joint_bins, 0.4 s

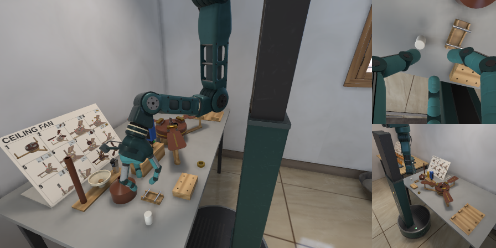R joints -56 -10 115 15 -69 157, 225 262 871, 0 -2 -100, -20 -98 2, 44, tips 0 -30 153, 26 15 152, -26 15 152. Torso joints 776. Base. Camera -65 596 1249, 34 -85 -41, -93 -36 -3

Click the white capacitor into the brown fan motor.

110 134 84 126 168 129 75 128 128 128 128 128 128 128 128 128 128 128 128 128
